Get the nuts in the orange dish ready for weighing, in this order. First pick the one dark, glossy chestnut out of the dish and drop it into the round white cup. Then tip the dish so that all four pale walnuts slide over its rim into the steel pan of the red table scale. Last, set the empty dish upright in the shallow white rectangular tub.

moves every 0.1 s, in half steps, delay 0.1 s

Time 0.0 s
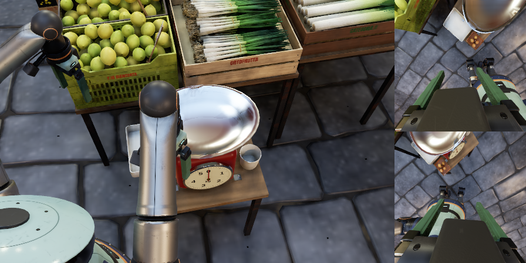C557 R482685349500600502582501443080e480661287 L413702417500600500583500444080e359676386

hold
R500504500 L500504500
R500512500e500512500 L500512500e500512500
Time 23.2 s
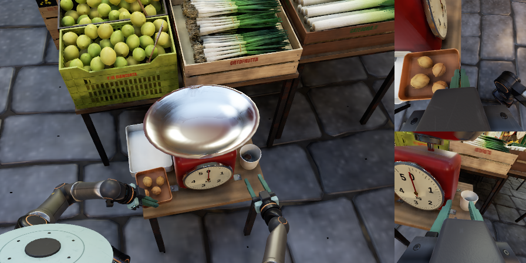C557 R550816407477534591596492527042e538763294 L459824386554583514530497405003e378819399

L500394490495474505500e566384559
L501392494499474506500e560370549
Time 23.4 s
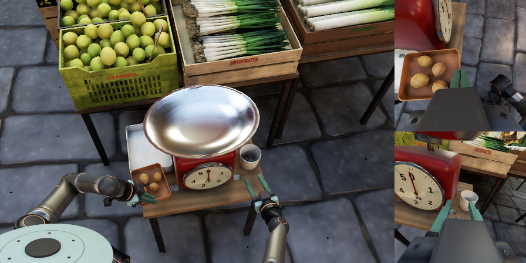C557 R550816407477534591596492527042e538763294 L459812385551584517540495408003e386806406

L504392497501476506500e546356537
L508392501503476506500e534344523
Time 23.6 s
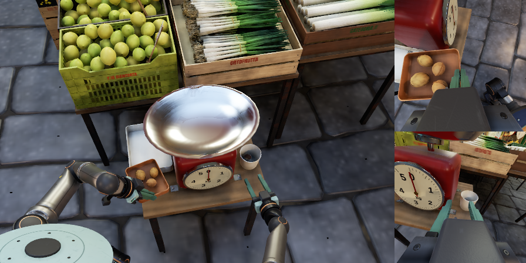C557 R550816407477534591596492527042e538763294 L459801384547586522549496413003e392790410

Re500498500 L511394504507476507500e521346507
L513392508509478507500e515348492
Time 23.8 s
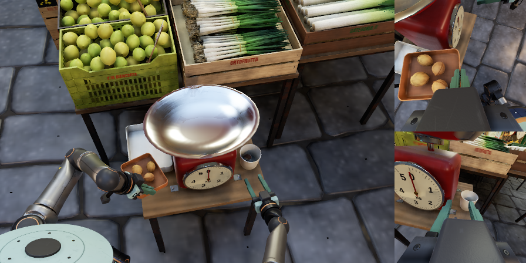C557 R550816407477534591596492527042e538763294 L460789384542586527557498418003e394773411

L522400511507482503500e503368481
L532412513502486500500e498384472
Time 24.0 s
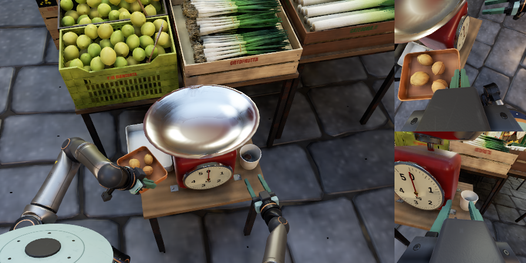C557 R550816407477534591596492527042e538763294 L462777385538587533563502423003e395758409

L549428517495494497500e496410472
L568444518489502492500e500438476
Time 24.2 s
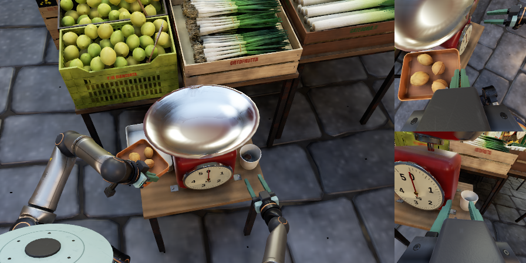C557 R550816407477534591596492527042e538763294 L466769387536587534567502426003e395748406

L585462523482510487500e516476483
L599472527477516483500e533506489
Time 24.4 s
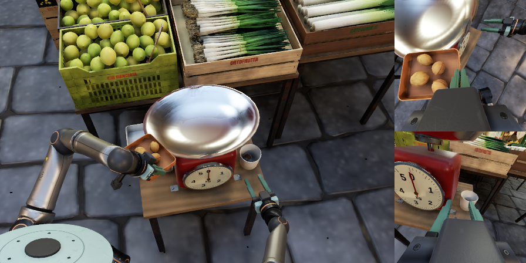C557 R550816407477534591596492527042e538763294 L474763389539588528566495425003e396744404

L606480530477518481500e547520489
L606482528477518481500e552520484
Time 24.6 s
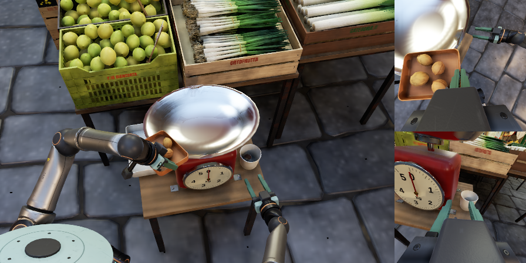C557 R550816407477534591596492527042e538763294 L485761392546587517560484422003e401746402

L597482527477514481500
L587480529475508482500
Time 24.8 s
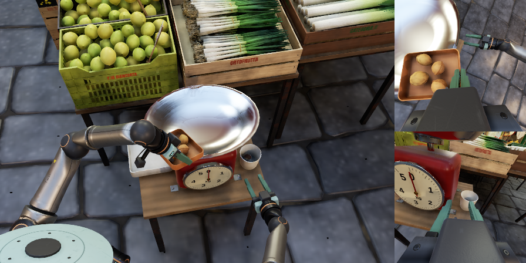C557 R550816407477534591596492527042e538763294 L496759395552585505553473420003e407748400

L571478527475500484500
L555476526477492485500
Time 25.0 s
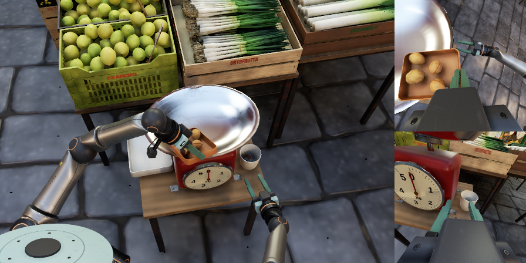C557 R550816407477534591596492527042e538763294 L505757398557582495550461423003e413748396

L540474526478484487500
L530474526476478490500
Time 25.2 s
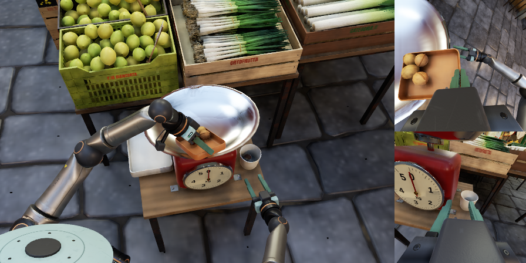C557 R550816407477534591596492527042e538763294 L511754400561578490551452428003e417747392

L522474527474476490500
L518472526474478490500
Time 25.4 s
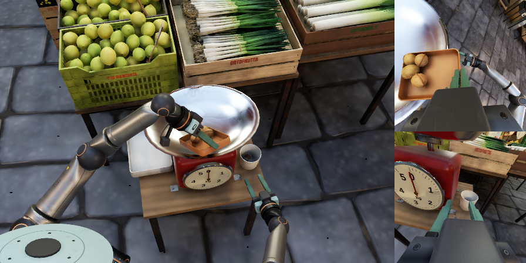C557 R550816407477534591596492527042e538763294 L514751403565575488555443438003e419745390

L512472528474478488500
L509472529474480486500
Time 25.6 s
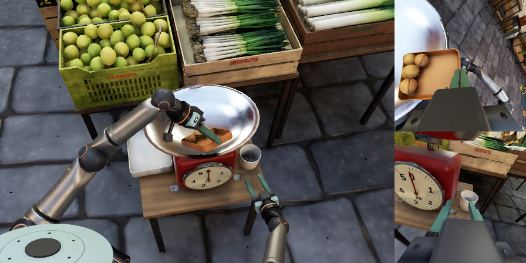C557 R550816407477534591596492527042e538763294 L516748406569571486557435449003e420744388

L501474534473482484500
L497472533473484484500
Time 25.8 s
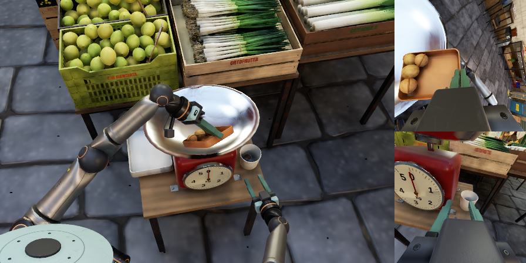C557 R550816407477534591596492527042e538763294 L516745409574565484556427461003e419744389

L491476536473486484500
L487480536471488482500
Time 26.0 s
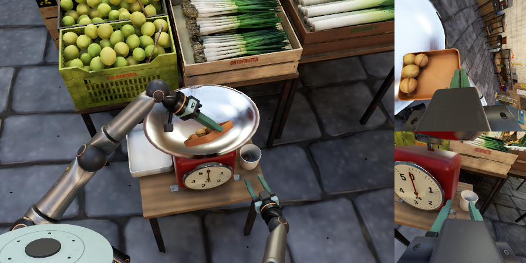C557 R550816407477534591596492527042e538763294 L516742413579559482554420472003e417745391

L483482537471490480500
L481484535473492480500
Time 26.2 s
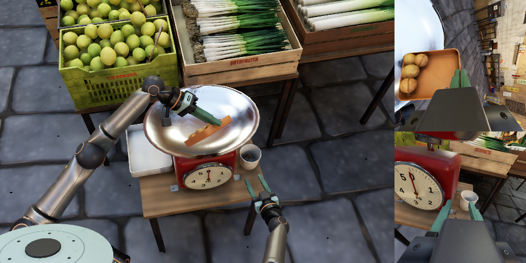C557 R550816407477534591596492527042e538763294 L514740417583551479549414484003e414749396

L477486536472492478500
L473490537470494478500
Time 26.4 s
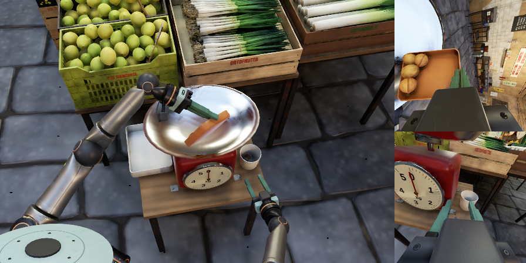C557 R550816407477534591596492527042e538763294 L512739421588542477542409495003e410754401

L472492539470498476500
L471494537472498476500
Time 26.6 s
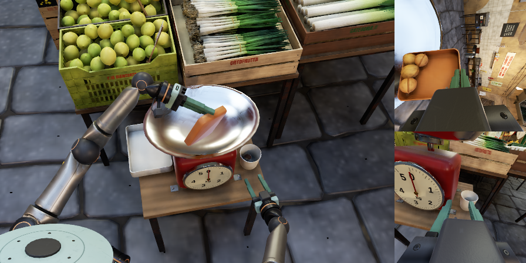C557 R550816407477534591596492527042e538763294 L509738425591531475534406507003e407759404

L469498537472500478500
L470500539470502476500
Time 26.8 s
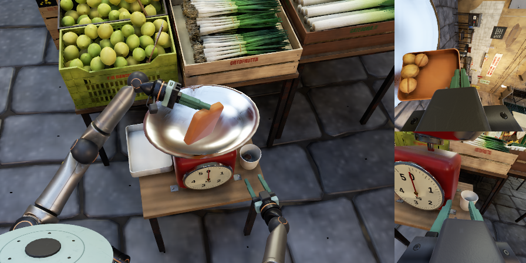C557 R550816407477534591596492527042e538763294 L506737429594520472526405517002e404765406

L472502539470502476500
L472504539472502478500
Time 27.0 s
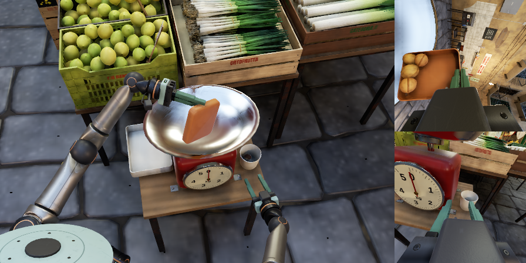C557 R550816407477534591596492527042e538763294 L503738434595508470517405528002e402770408

L472504539472504478500
L473504537472506478500
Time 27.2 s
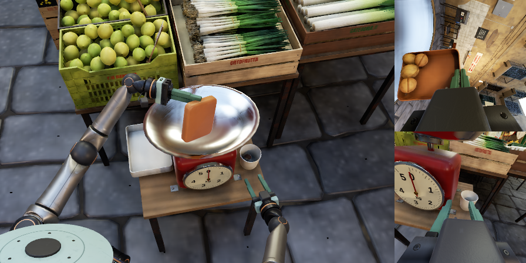C557 R550816407477534591596492527042e538763294 L500738438595497468510408537002e402773408

L477504532475506480500
L482504527479504483500
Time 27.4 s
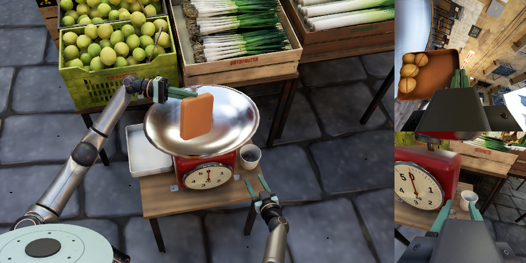C557 R550816407477534591596492527042e538763294 L497738442593486467504412547002e403774408

L487504522484504488500
L492502513489502494500
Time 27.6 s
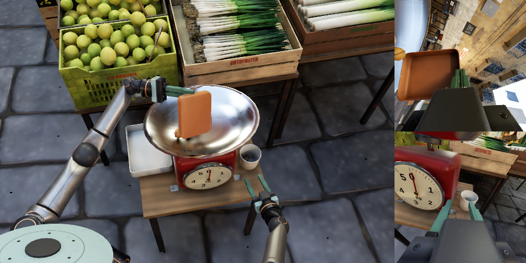C557 R550816407477534591596492527042e538763294 L495739445592479467500415553002e404773407

L495498505
L498500502498500498500
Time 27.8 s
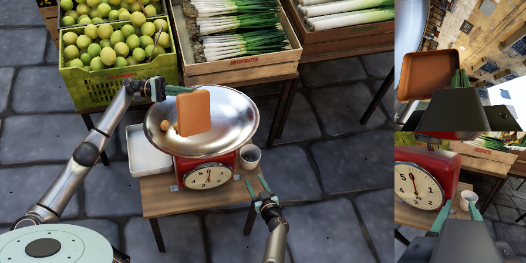C557 R550816407477534591596492527042e538763294 L494739446591476467498417556002e403774407

hold
hold
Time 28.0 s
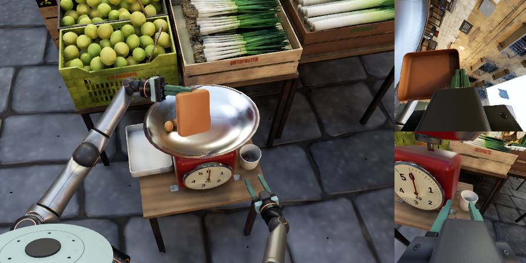C557 R550816407477534591596492527042e538763294 L494739446591475467498417556002e404774407

hold
L500500500
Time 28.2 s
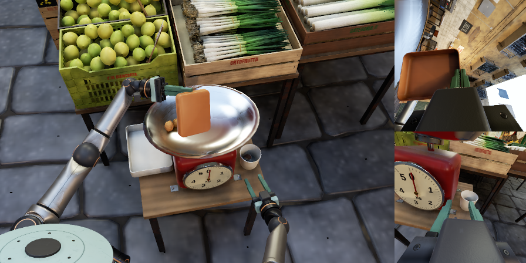C557 R550816407477534591596492527042e538763294 L494739446591475467498417556002e404774407

hold
L486494498506500501500
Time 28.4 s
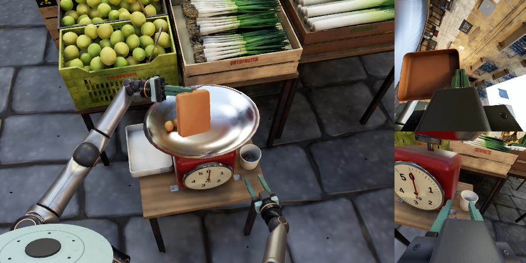C557 R550816407477534591596492527042e538763294 L494739446591475467498417556002e404774407

L467490495513502504500
L448486494521502507500
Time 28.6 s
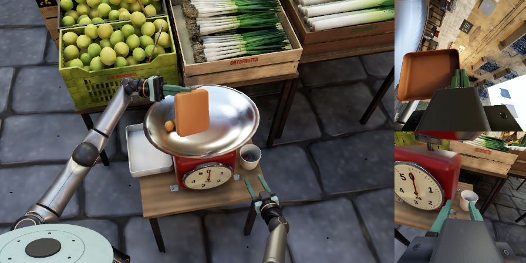C557 R550816407477534591596492527042e538763294 L491738446591478465500415552003e401774409

L438482491528504508500
L427478489530504508500e448482518
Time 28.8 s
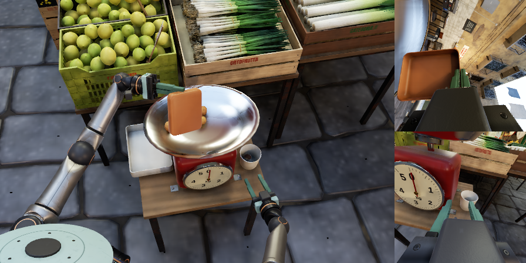C557 R550816407477534591596492527042e538763294 L484737445591485462503410543003e397773410

L419476488533504507500
L417476488536504509500
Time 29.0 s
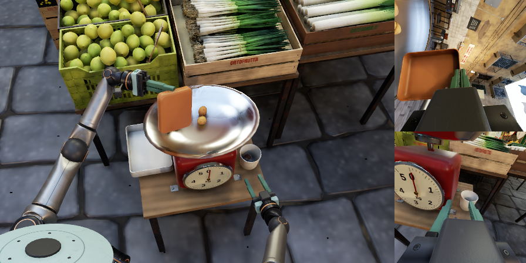C557 R550816407477534591596492527042e538763294 L475734444591493460506405531003e390771412

L417476487536504511500
L417476487534504509500
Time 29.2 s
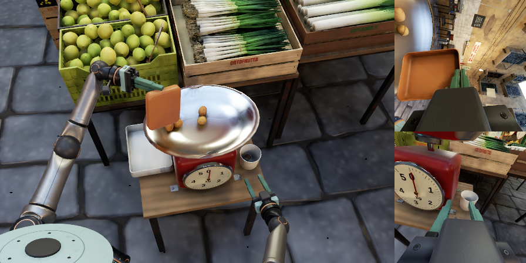C557 R550816407477534591596492527042e538763294 L466731443591502458510402517003e385768413

L418478490534504509500
L418484492536504509500
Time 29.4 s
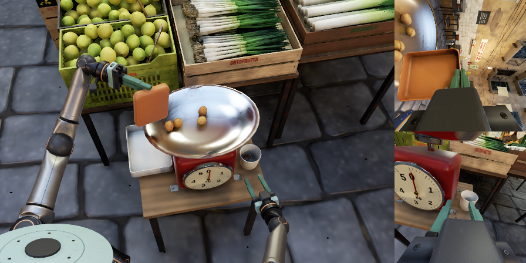C557 R550816407477534591596492527042e538763294 L457729442590510458514401505003e380765413

L422494492536506511500
L432516494534506511500
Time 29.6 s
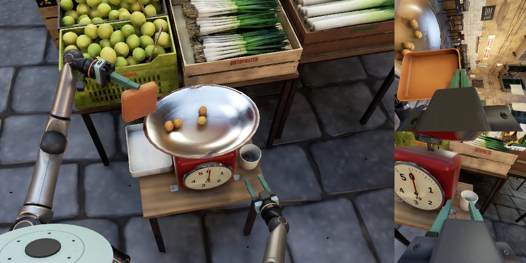C557 R550816407477534591596492527042e538763294 L448728441589520458517402490002e376761413

L441536497534504509500
L450560502534506509500
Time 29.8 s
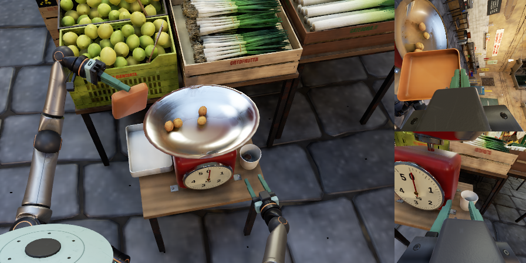C557 R550816407477534591596492527042e538763294 L441732441587528460521405477002e372762413

L456580503536506511500
L462592504536506511500
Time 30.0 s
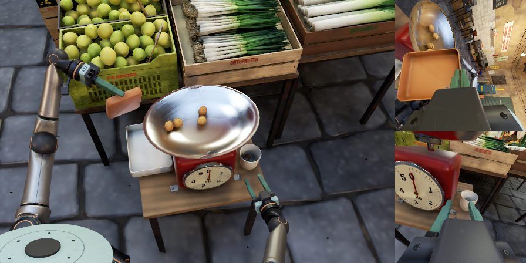C557 R550816407477534591596492527042e538763294 L436741441585537463524410464002e367767414

L462596506534506511500e447552496
L470598505534508511500e450546492
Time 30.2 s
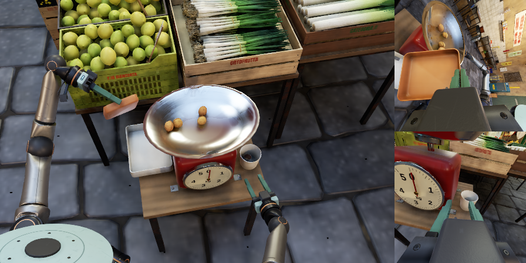C557 R550816407477534591596492527042e538763294 L432752442583545467526416452002e361773413

L480598503534508511500
L490600504534508511500
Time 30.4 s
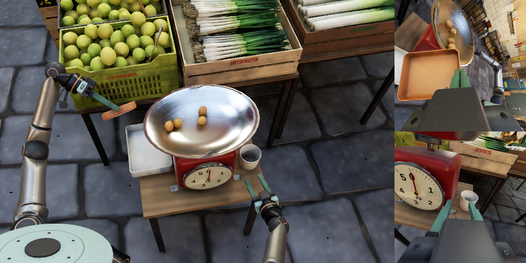C557 R550816407477534591596492527042e538763294 L430763443580552471527425440002e356778412

L501600504532510511500
L512600502534510513500
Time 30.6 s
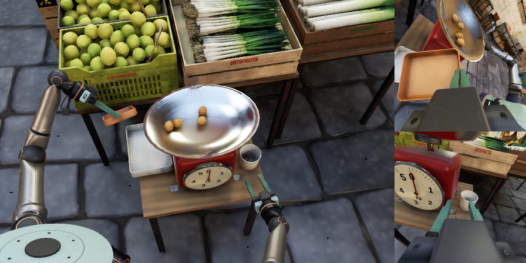C557 R550816407477534591596492527042e538763294 L430774443577559475528434430002e353783411

L522600501534510513500
L524600500532510513500
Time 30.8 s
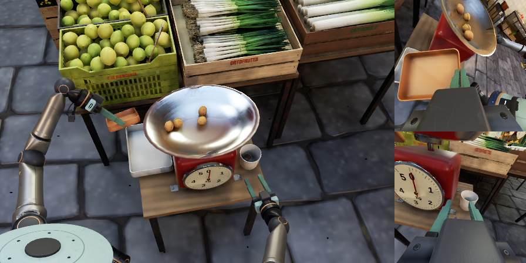C557 R550816407477534591596492527042e538763294 L432785443573565480528445421003e351788410

L526602500532510513500
L526596500534510511500e486530488
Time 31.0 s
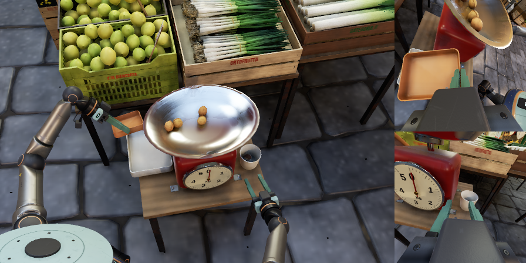C557 R550816407477534591596492527042e538763294 L435796443569571486527457414003e350792409

L525598502534510511500e486526488
L525598502532510513500
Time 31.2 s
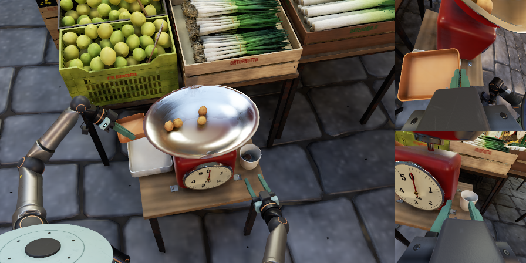C557 R550816407477534591596492527042e538763294 L438807443566575493525469408003e349795408

L525598502532510513500
L523586503530508510500
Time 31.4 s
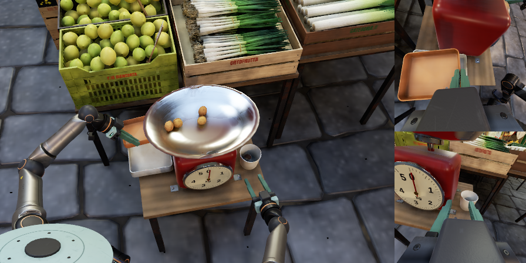C557 R550816407477534591596492527042e538763294 L441818444562579500523482404003e349798406

L520576501526508508500
L514554502519506507500
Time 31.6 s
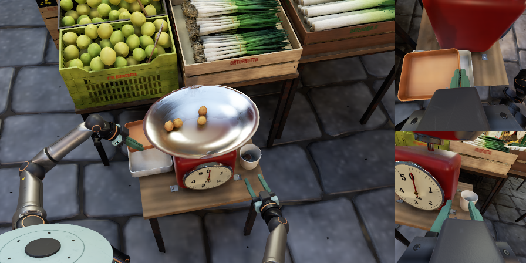C557 R550816407477534591596492527042e538763294 L443826444560580506520492402003e349801405

L510540500515504506500
L506520501
